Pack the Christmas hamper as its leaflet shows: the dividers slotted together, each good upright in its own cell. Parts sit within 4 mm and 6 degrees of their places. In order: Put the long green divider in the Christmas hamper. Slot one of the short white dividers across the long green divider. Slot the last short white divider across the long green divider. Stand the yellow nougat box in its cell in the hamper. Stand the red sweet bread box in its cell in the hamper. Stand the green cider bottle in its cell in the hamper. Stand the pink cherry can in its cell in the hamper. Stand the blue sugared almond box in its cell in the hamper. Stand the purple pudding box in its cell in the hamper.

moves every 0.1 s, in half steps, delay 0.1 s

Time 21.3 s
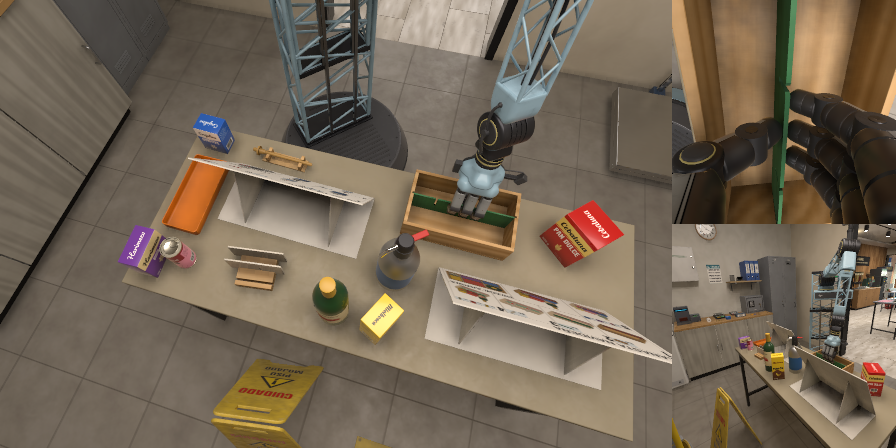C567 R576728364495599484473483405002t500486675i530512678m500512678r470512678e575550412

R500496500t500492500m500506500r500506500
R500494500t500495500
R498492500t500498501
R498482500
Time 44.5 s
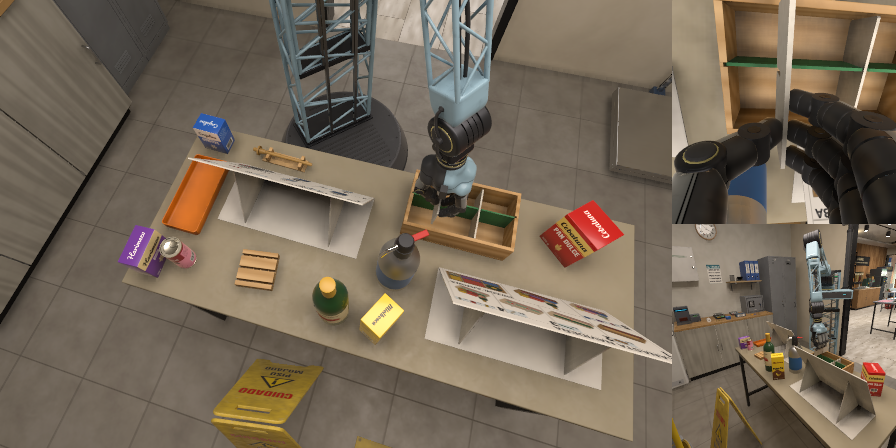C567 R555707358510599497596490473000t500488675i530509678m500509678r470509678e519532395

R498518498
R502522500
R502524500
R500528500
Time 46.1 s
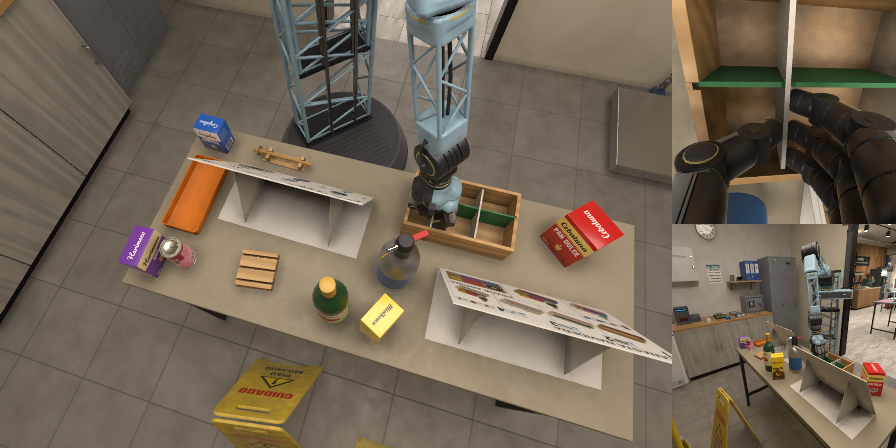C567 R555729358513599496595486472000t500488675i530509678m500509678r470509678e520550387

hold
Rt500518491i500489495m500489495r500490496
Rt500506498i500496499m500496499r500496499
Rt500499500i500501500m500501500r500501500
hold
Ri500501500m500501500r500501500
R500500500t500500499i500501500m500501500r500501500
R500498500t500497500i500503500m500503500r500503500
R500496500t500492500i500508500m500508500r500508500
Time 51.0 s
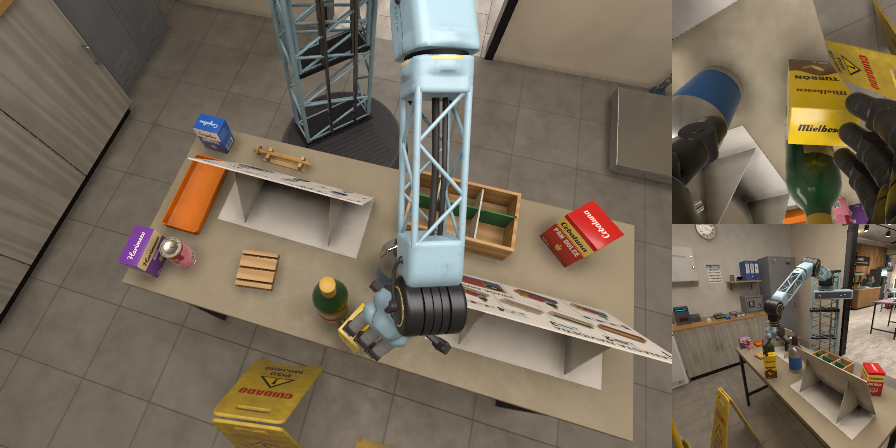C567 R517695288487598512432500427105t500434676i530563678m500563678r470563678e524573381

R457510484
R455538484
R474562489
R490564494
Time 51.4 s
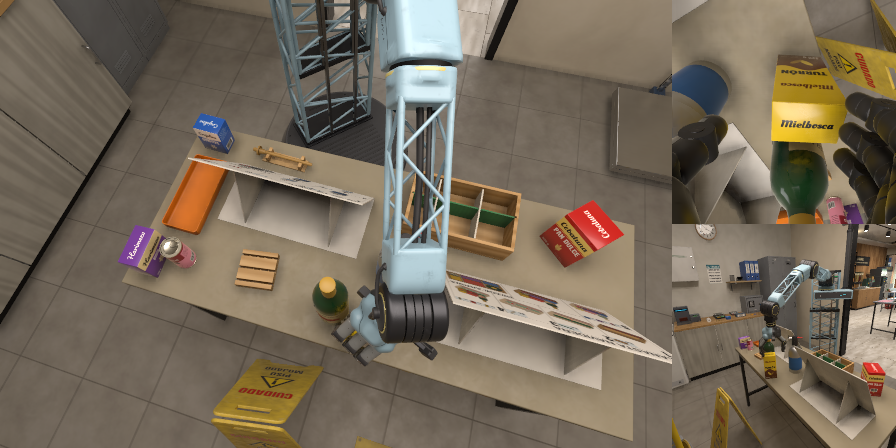C567 R511698285487598512432500427105t500434676i530563678m500563678r470563678e519578380

R498552500
R500530502498500498500
hold
hold
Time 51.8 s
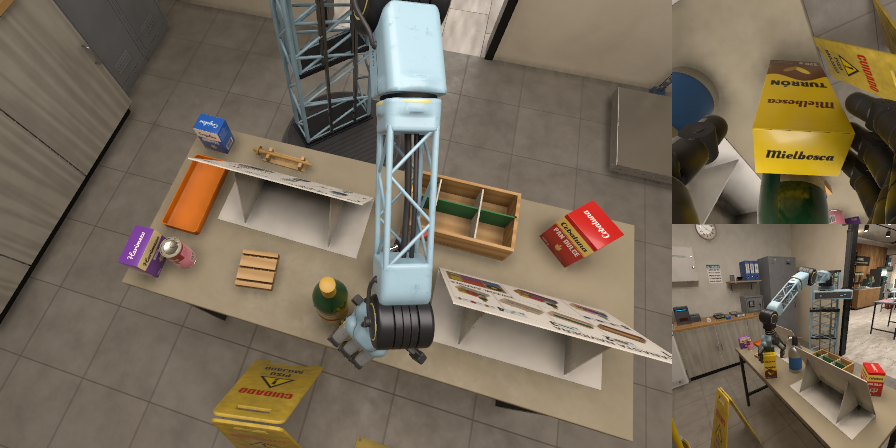C567 R509709284487598512432500427107t500434676i530563678m500564678r470564678e518587379

Rm500498500
R498500498r500499500
R486498495500502500500
R474498491500504500500
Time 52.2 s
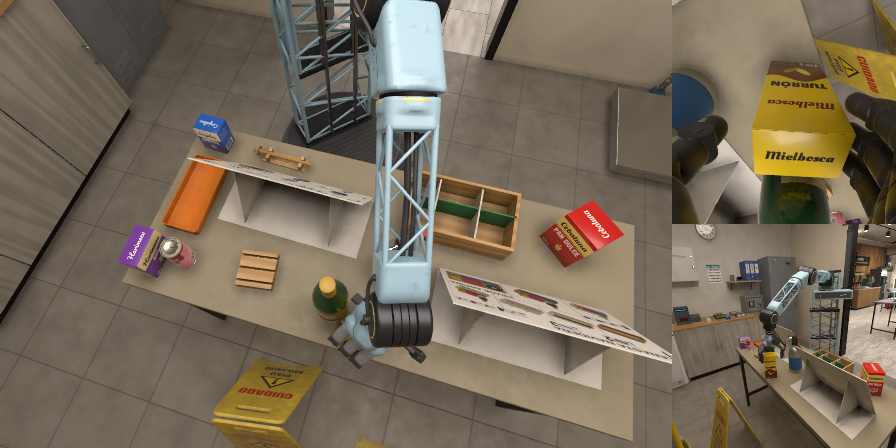C567 R509709284488599512432500427106t500435676i530563678m500564678r470564678e518586379

R476498493
Rm500500501
Rm500501500
hold
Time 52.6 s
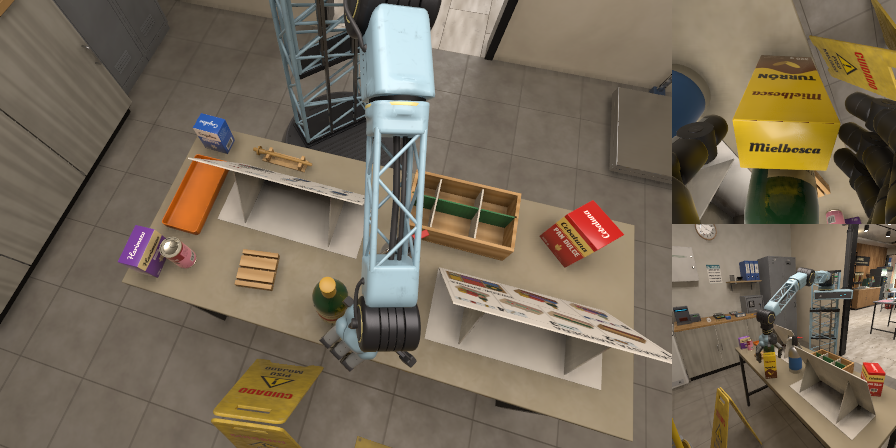C567 R505709283488599512430500428105t500435676i530563678m500563678r470564678e515588378

R500500500t500513500i500489500m500489500r500489500
Rt500525500i500484500m500484500r500484500
Rt500524500i500484500m500484500r500485500
Rt500527496i500484499m500484499r500484499
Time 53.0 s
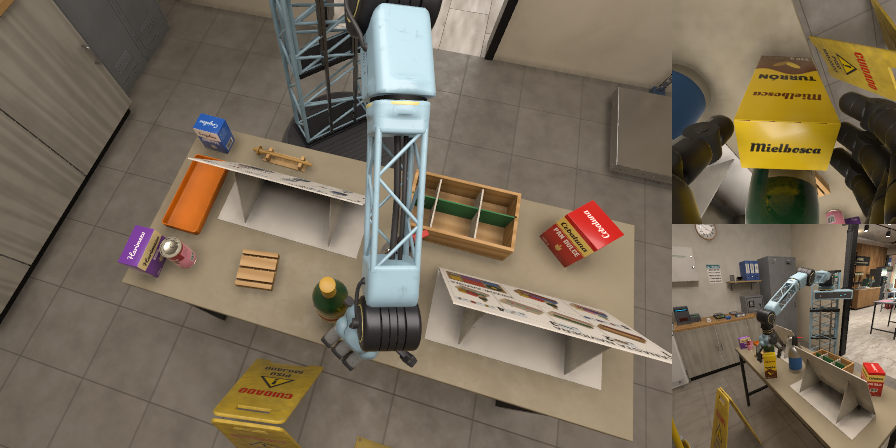C567 R505708283488599512430500428086t500445676i530554678m500555678r470555678e515588378

Rt500528493i500484498m500484498r500484498
Rt500529492
Rt500528493
hold
hold
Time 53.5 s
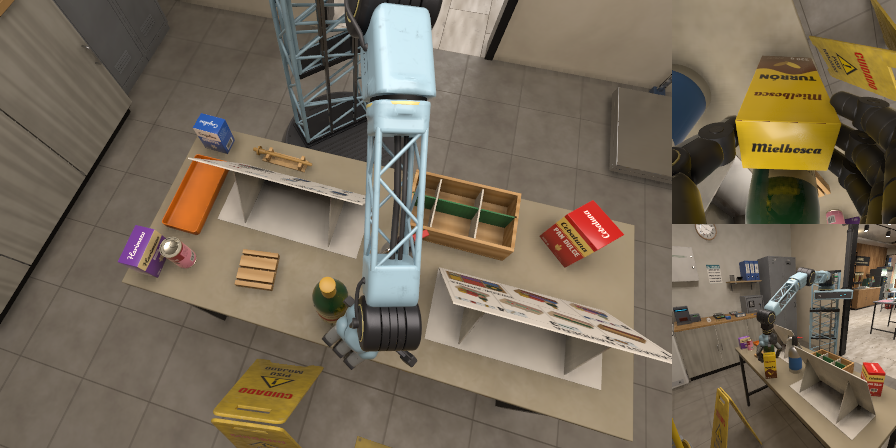C567 R505708283488599512430500428073t500454676i530549678m500550678r470549678e515588378

hold
R500484500
R500464500
R498432500
R498408502
R500386498
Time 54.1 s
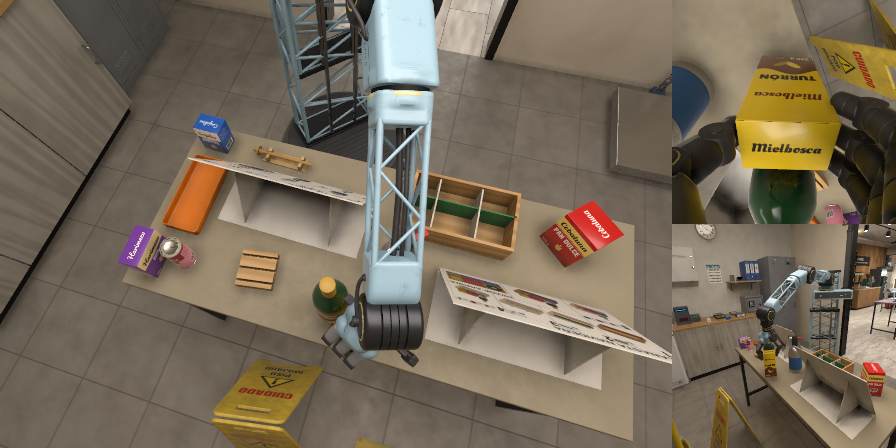C567 R505702283488599512430500428073t500454676i530549678m500550678r470549678e515582379

R502376500
R500370500
R500370502
R502368504
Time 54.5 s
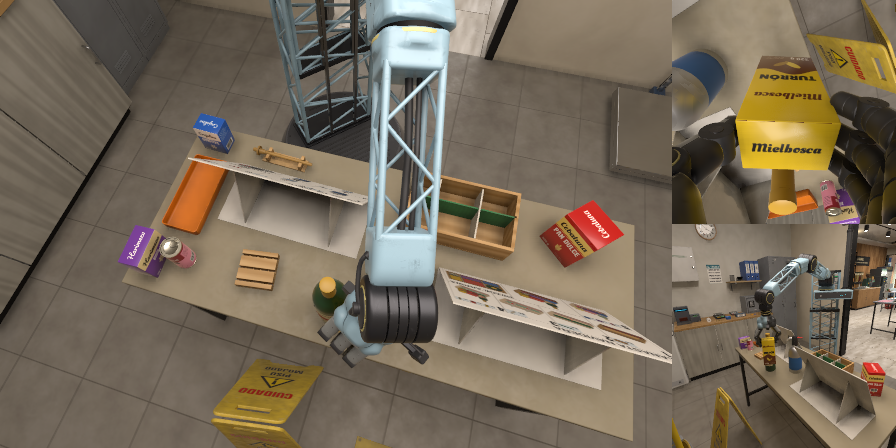C567 R506678283488599511430500428073t500454676i530549678m500550678r470549678e516564382

R504366510502498500500
R513366524502496500500
R521370537502494498500
R534386557500490498500e530392555
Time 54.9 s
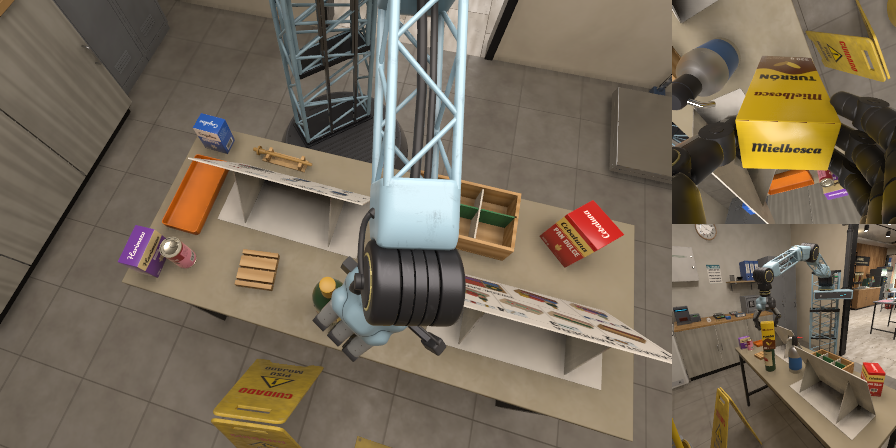C567 R506651285488599511431500427073t500454676i530549678m500550678r470549678e517547388

R539404571500488498500e535390567
R549428586502484496500
R552446596502482496500
R554464606502480496500
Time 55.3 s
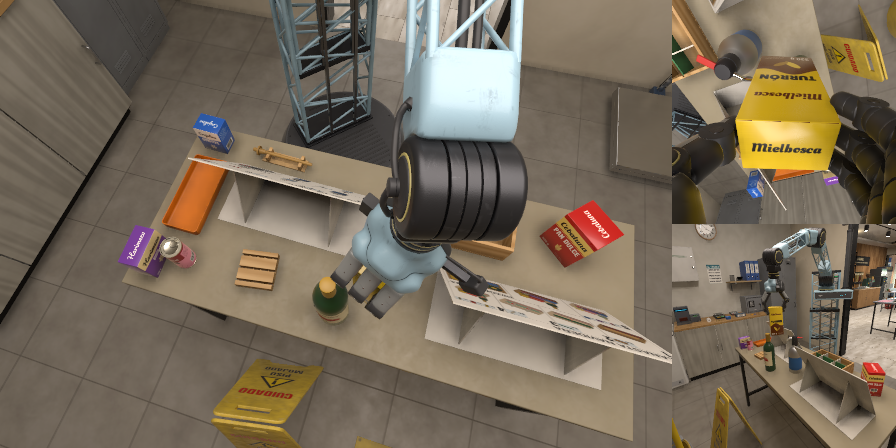C567 R514631299489599510438501422073t500454676i530549678m500550678r470549678e523524401

R560476614502480494500
R561488618502480494500
R557500618502480494500
R554516618502478494500
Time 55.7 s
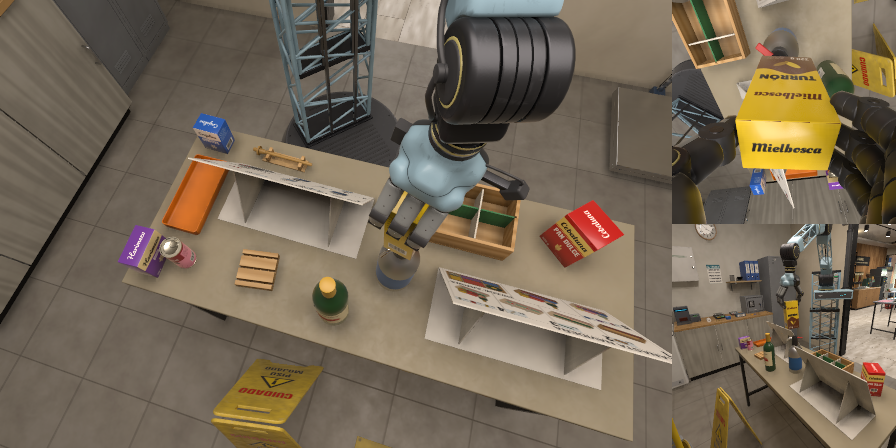C567 R526626322492599508450503413073t500454676i530549678m500550678r470549678e526504419

R555534618504478494500
R552556608504482496500
R548574594504484496500
R539594577502486496500
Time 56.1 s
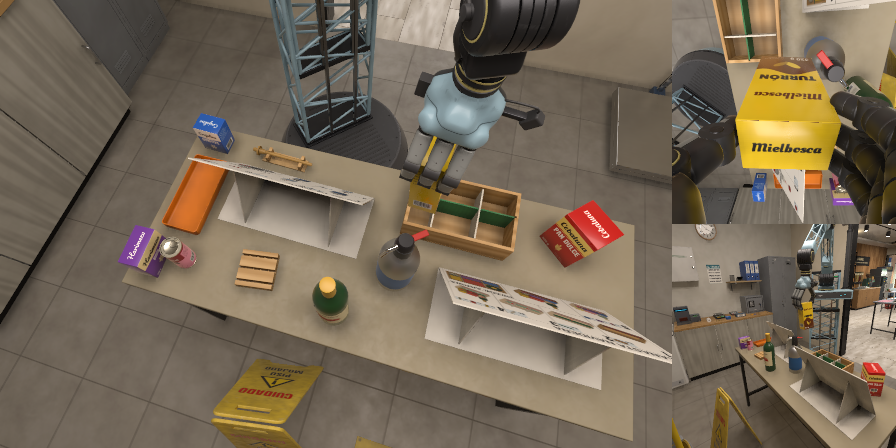C567 R537633346494600508464505407073t500454676i530549678m500550678r470549678e528495432

R528610559502490496500
R517622539502494498500
R507628522
R500620510
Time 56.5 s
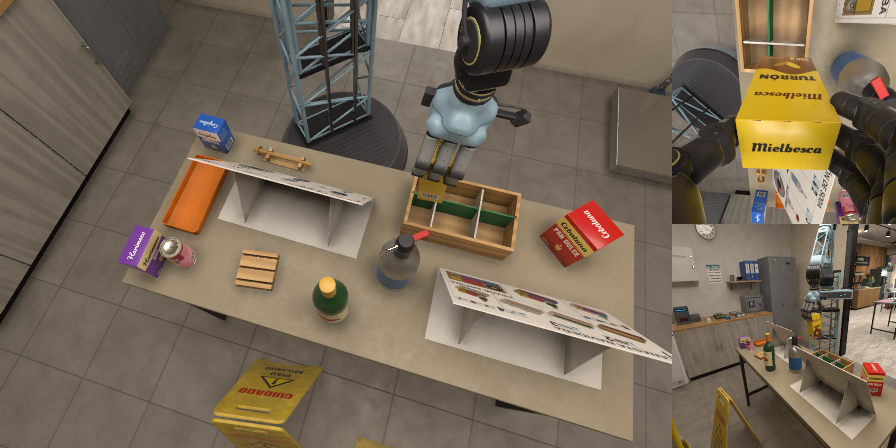C567 R544656359495600508471507404073t500454676i530549678m500550678r470549678e532499427

R498608504
R500584500
R502560498
R502532498
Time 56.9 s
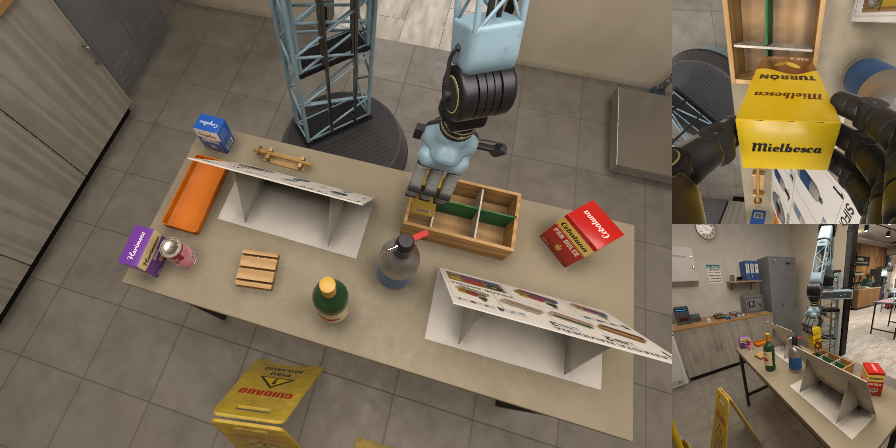C567 R544680360495599509472507404073t500454676i530549678m500550678r470549678e537513415

R500512500
hold
hold
hold
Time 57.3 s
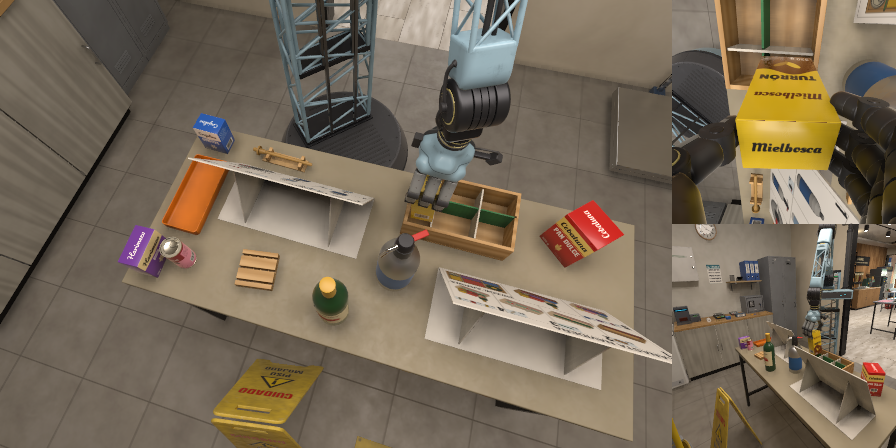C567 R544684360495600509472507404073t500454676i530549678m500550678r470549678e537516412

hold
R498504502500500498500
R498514502
R498516502500500498500
R500514500
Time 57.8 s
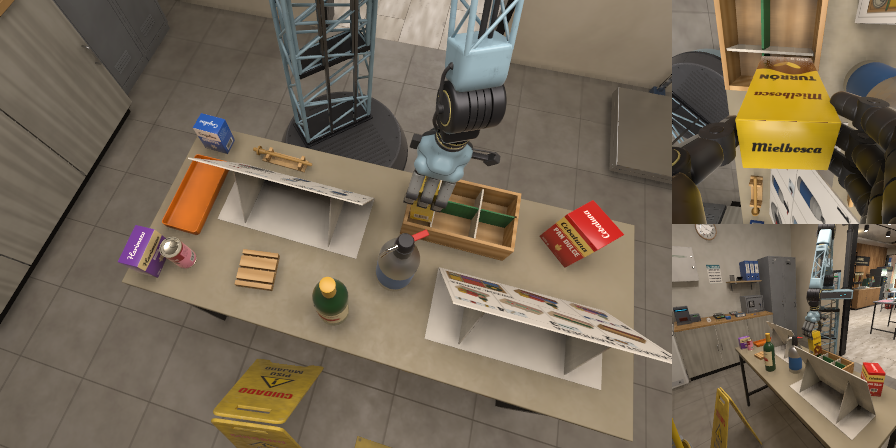C567 R544686360496600509472507404073t500454676i530549678m500550678r470549678e537516411

R494510496
R488510492
R492510494
R500514500498500502500
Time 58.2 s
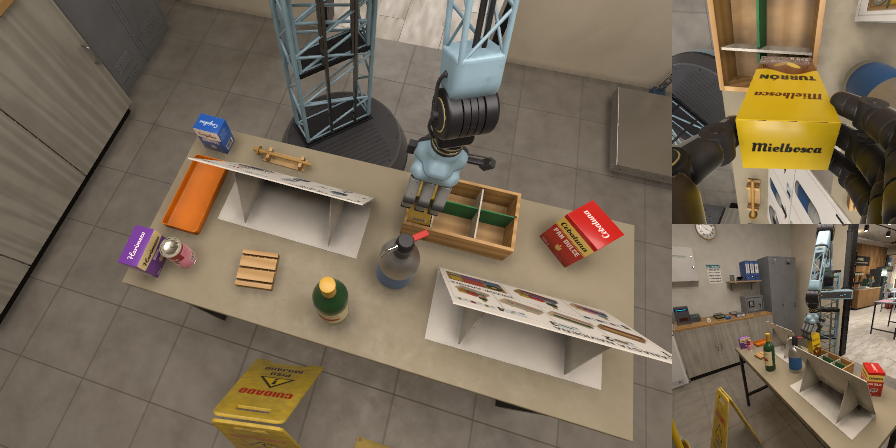C567 R543689359497600508472507404073t500454676i530549678m500550678r470549678e536519409

R514522505496500508500
R522532509494500512500
R526542511495500514500
R524546509495500514500
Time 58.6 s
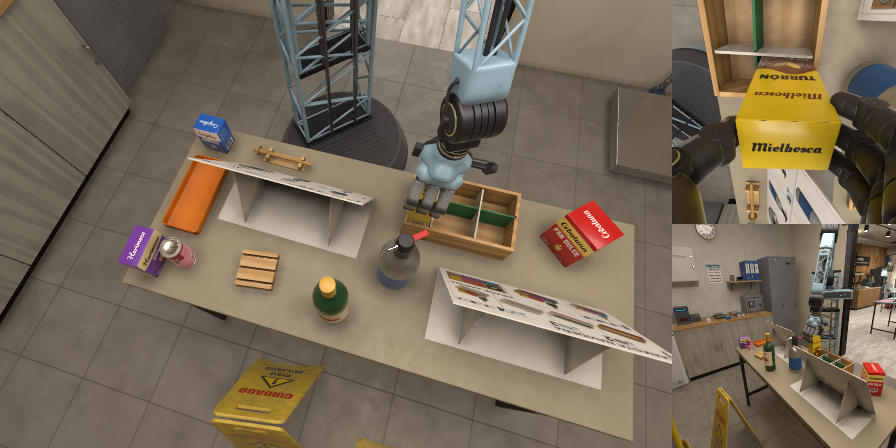C567 R546695360491599506471503404073t500454676i530549678m500550678r470549678e543523409

R516544507496500512500
R508538502
R502530500
R496522500
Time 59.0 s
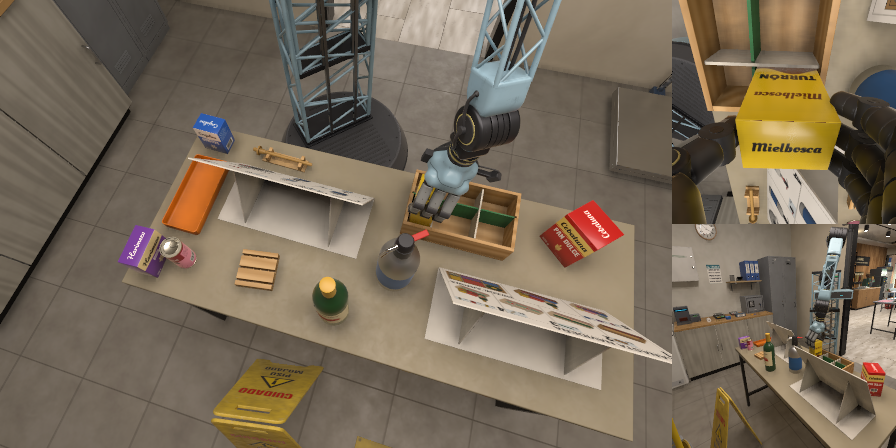C567 R548704361484599504471500404073t500454676i530549678m500550678r470549678e556531410

R498512500
R500504502
R500500500
hold
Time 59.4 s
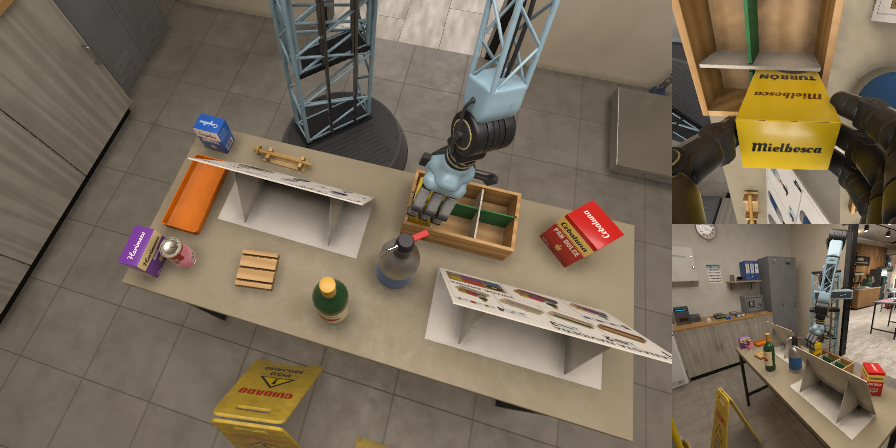C567 R548707361484599504471500404073t500454676i530549678m500550678r470549678e556534408

R500498500
hold
R500500500t500521496i500489499m500489499r500489499
R500502500t500507499i500496500m500496500r500496500
Rt500499500i500501500m500501500r500501500
hold
Ri500501500r500501500
R500500500t500500499m500501500
R500498500t500498500i500503500m500503500r500503500
Rt500492500i500507500m500507500r500507500
R500498500t500486500i500509500m500509500r500510500
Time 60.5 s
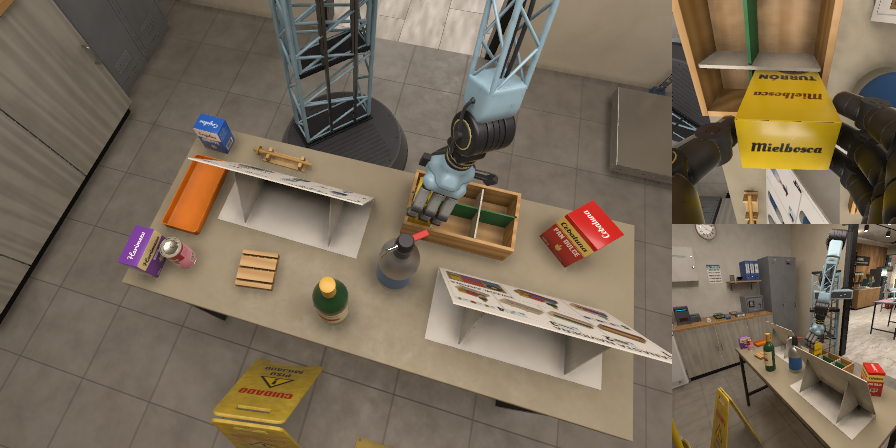C567 R548707361485599504471499404079t500450675i530552678m500553678r470552678e556534408

R500496500t500486500i500510500m500510500r500510500
R500492500t500489500i500508500m500508500r500508500
R500482500t500494500i500504500m500504500r500504500
R500470500i500501500m500501500r500501500
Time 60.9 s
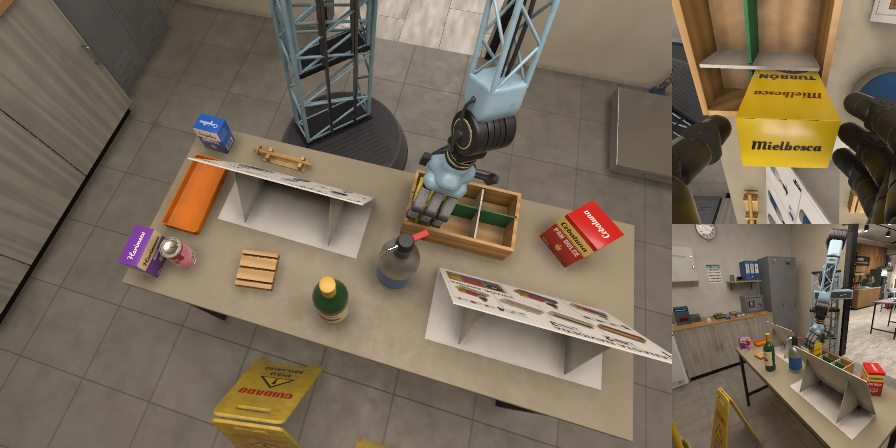C567 R548706361485599504471499404104t500437676i530563678m500564678r470563678e556533409

R500454500t500499500i500499500m500499500r500499500
R506444500
R540446492500508498500
R579458483500518496500m500499500
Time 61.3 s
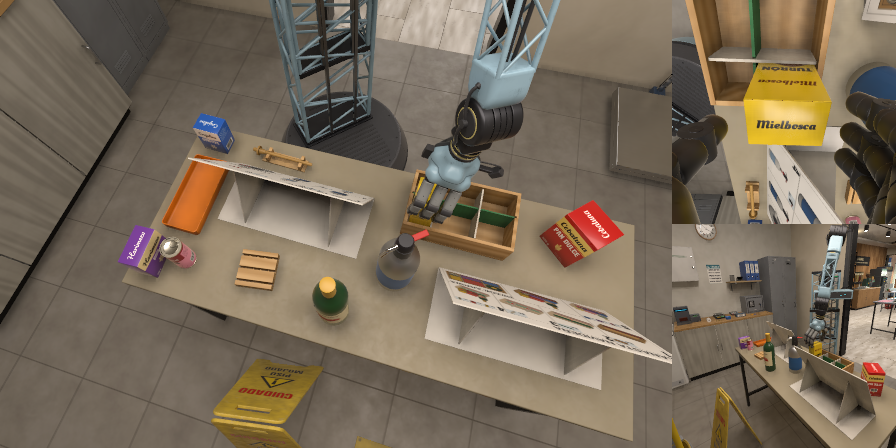C567 R549698361485599504471499404106t500435676i530564678m500564678r470564678e555527412

R613476476498526496500
R627492473498530496500
R633504473498532494500
R633508473498532494500
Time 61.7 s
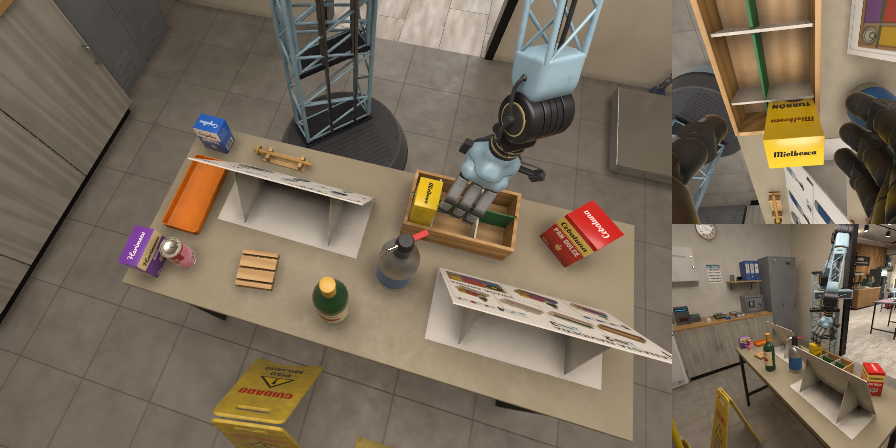C567 R569692357488599505455499411106t500435676i530564678m500564678r470564678e563528417

R631508471496530494500
R631508473496530494500
R635510475496530492500
R637510477494530492500
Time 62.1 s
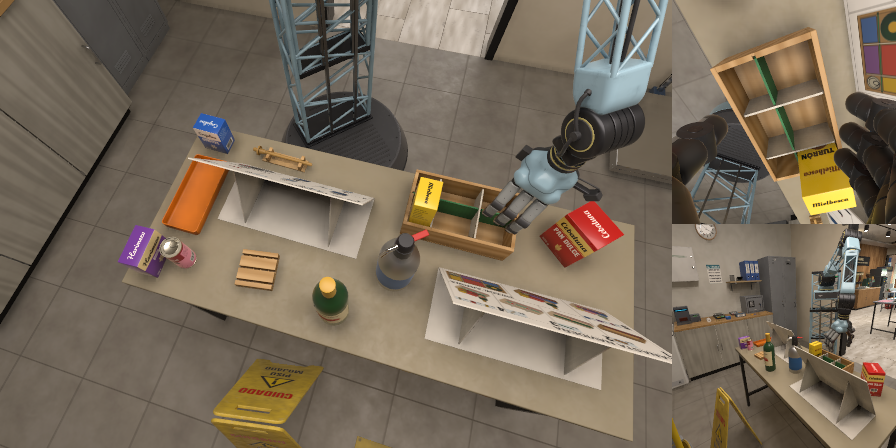C567 R597693351493600505436499423106t500435676i530564678m500564678r470564678e575538420

R633508475494530494500
R631508477494530494500
R625512475494530494500
R615516476494528494500
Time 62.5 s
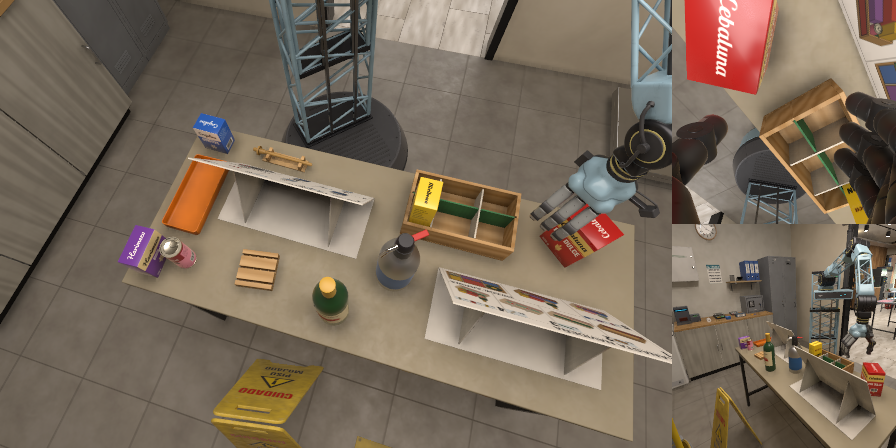C567 R625695346497600503421500439106t500435676i530564678m500564678r470564678e587552423

R587526485494520496500
R554532490496512496500
R524524495
R506508496498502498500
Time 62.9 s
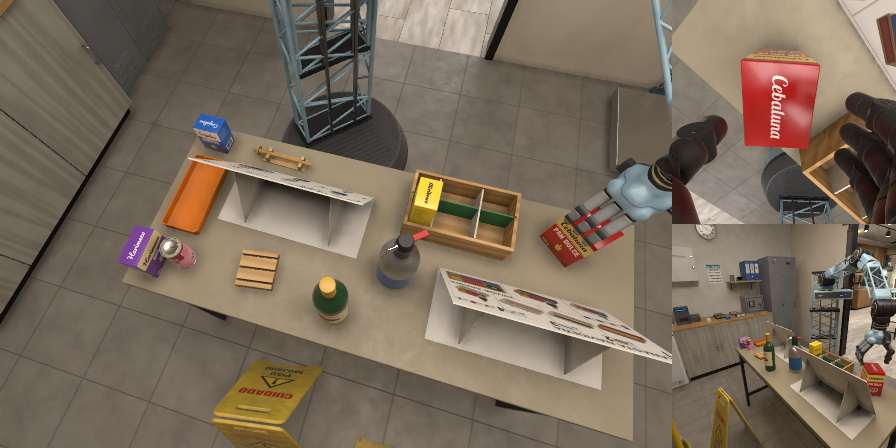C567 R645700343499600501412499452106t500435676i530564678m500564678r470564678e593567424

hold
hold
R498500500
hold
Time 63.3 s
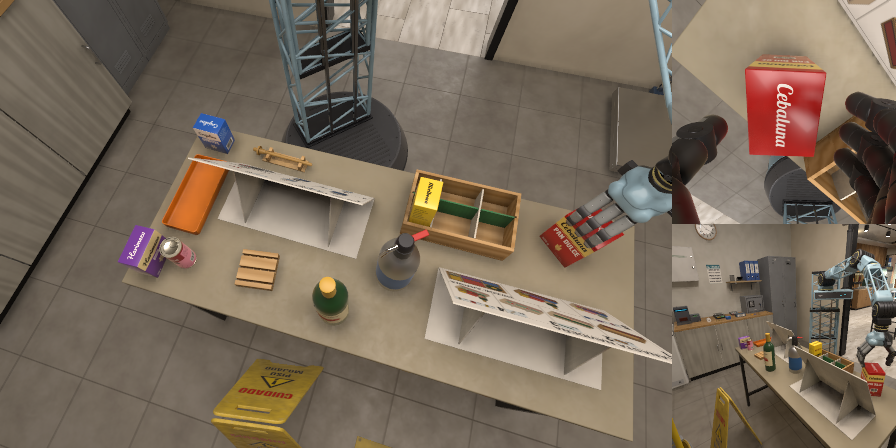C567 R646701342500600500412500453106t500435676i530564678m500564678r470564678e594568424

R498500500
R498500498
hold
hold
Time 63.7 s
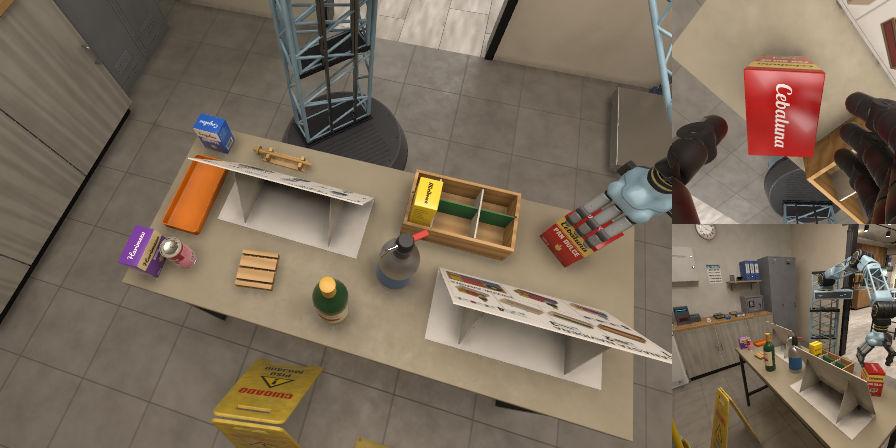C567 R645701342500600500412500453106t500435676i530564678m500564678r470564678e594568424

hold
R500524504
R500548506500498498500
R498558504
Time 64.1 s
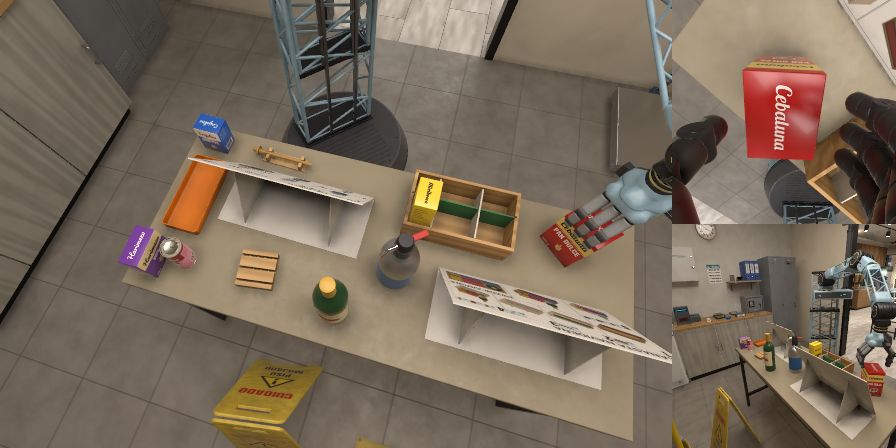C567 R645704343500600500412500453106t500435676i530564678m500564678r470564678e594569424

R498546500
R498524500500500500500
hold
hold
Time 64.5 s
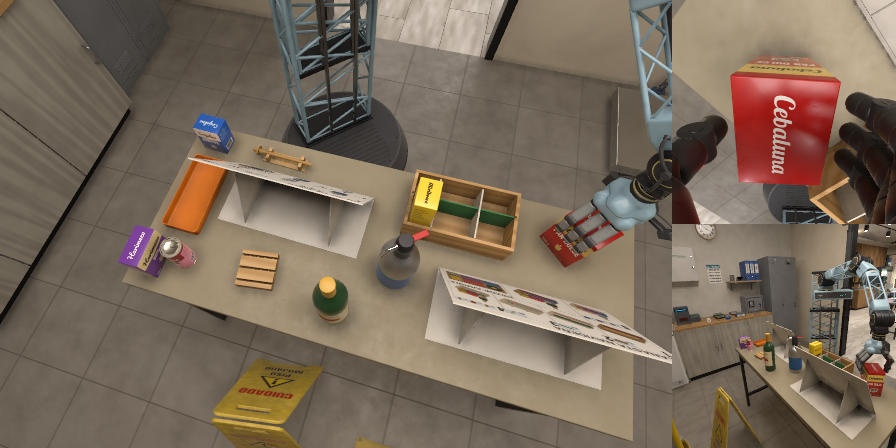C567 R645712343500600500412500452106t500435676i530564678m500564678r470564678e594576422

hold
R500500500
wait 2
R502500502
hold
R500500500
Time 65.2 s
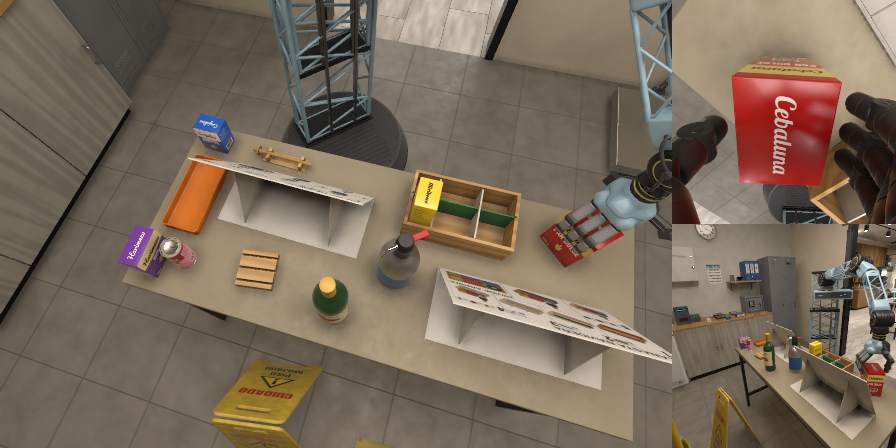C567 R645712343500600500412500452106t500435676i530564678m500564678r470564678e594576422

hold
hold
Rt500523500i500484500m500484500r500484500
Rt500522501i500485501m500485501r500486501
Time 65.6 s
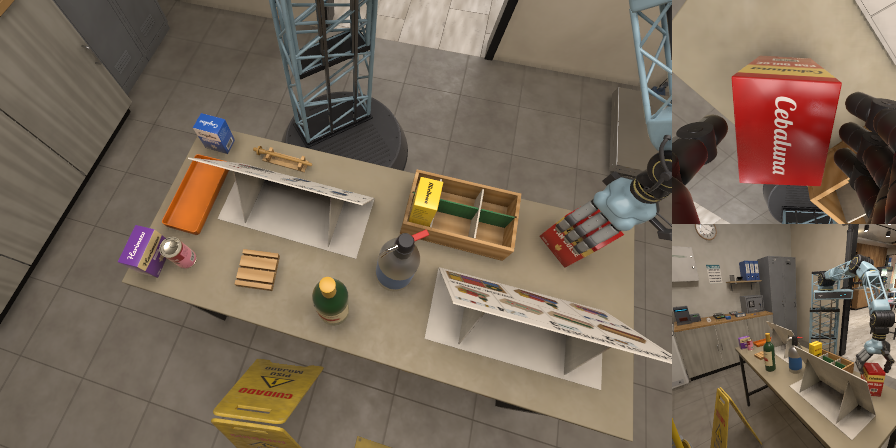C567 R645712343500600500412500452105t500435676i530563678m500563678r470563678e594576422

Rt500528498i500484500m500484500r500484500
Rt500528495i500484499m500484499r500484499
Rt500529493i500484499m500484499r500484499
Rt500529492r500485498
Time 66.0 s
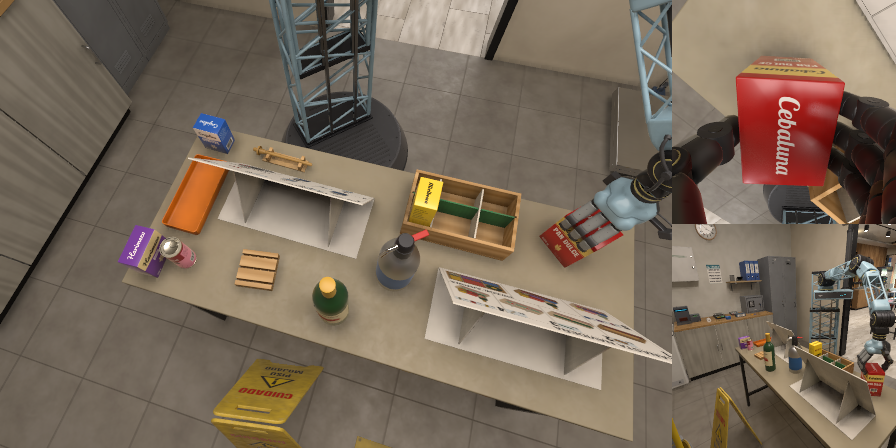C567 R645712343500600500412500452073t500453676i530550679m500550679r470550679e594576422

hold
Rt500528493i500485498m500485498
Rr500485498
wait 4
R498498500
hold
hold
hold
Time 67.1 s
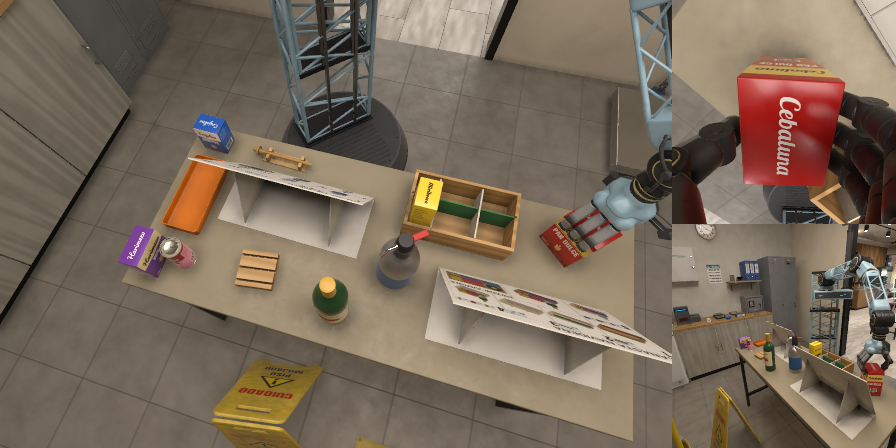C567 R645712343500600500412500452072t500454676i530550679m500550679r470550679e594576422

R500484500
R498464498
R492434498500498500500
R478412501502494500500
R452400504502486500500
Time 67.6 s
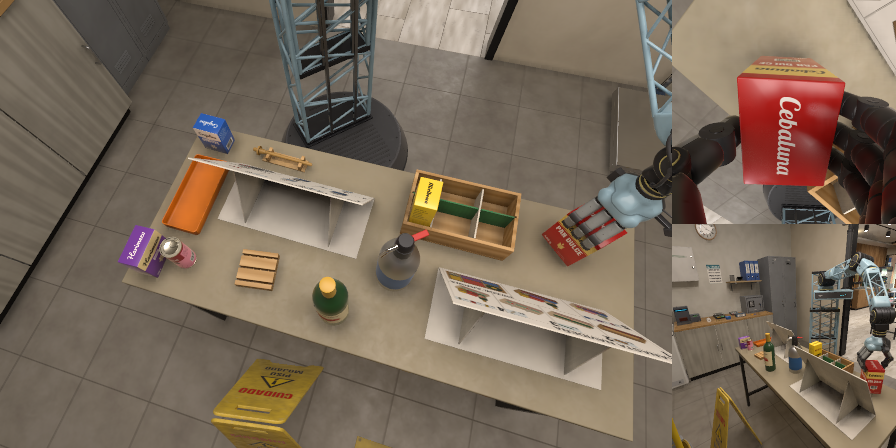C567 R644706343500600500412500452072t500454676i530550679m500550679r470550679e593571423

R424402507504478500500
R400418512506470502500
R384440514506464502500
R375464517506460504500
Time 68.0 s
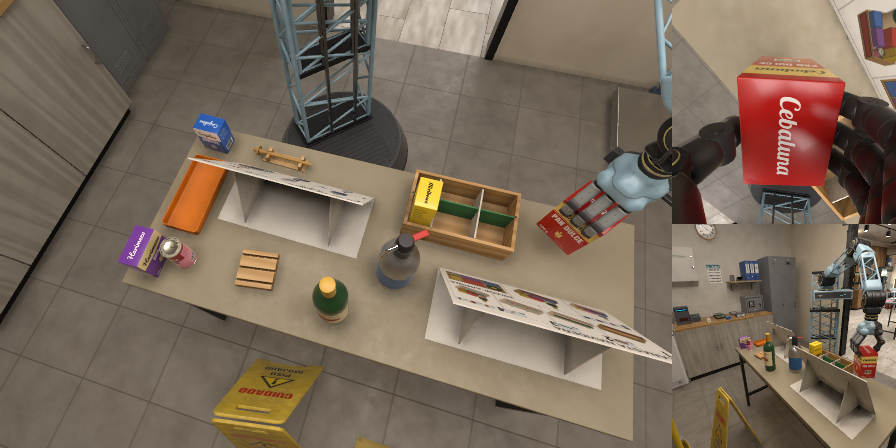C567 R631687344501600502420502439072t500454676i530550679m500550679r470550679e585548424

R369478519506460504500
R365486519506460504500
R365490519508460504500
R367488519508460504500
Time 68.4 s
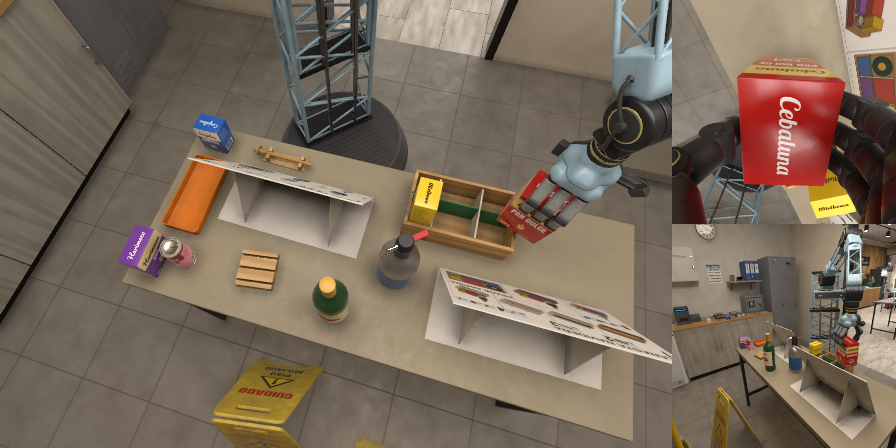C567 R600682348498600505444503417072t500454676i530550679m500550679r470550679e568530420

R375490519506460504500
R391502516504466504500
R412518513504472504500
R448530508504484504500
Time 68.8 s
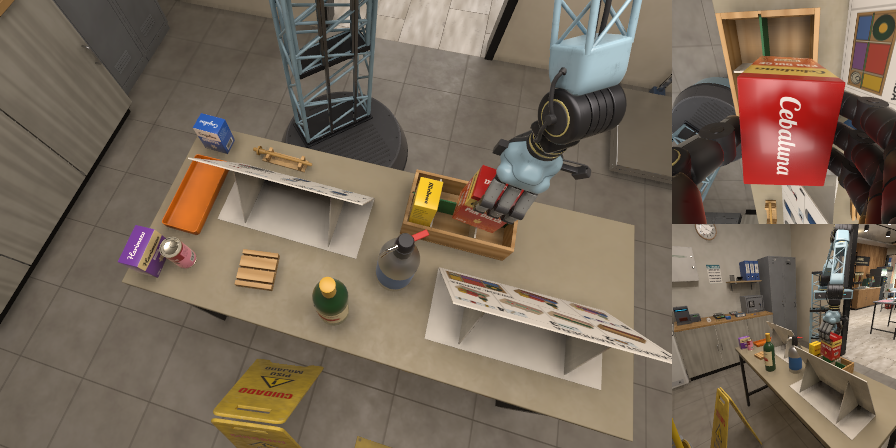C567 R578681352495600507466505406072t500454676i530550679m500550679r470550679e558523417

R480532503
R498520502
R502506500
hold
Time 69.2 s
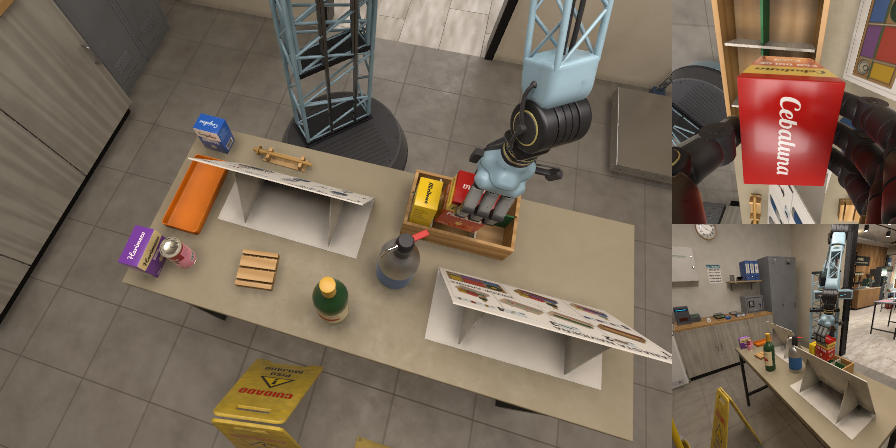C567 R571687353493599509473506404072t500454676i530550679m500550679r470550679e556526414

hold
R500506500498500500500
R498514500
R498518502
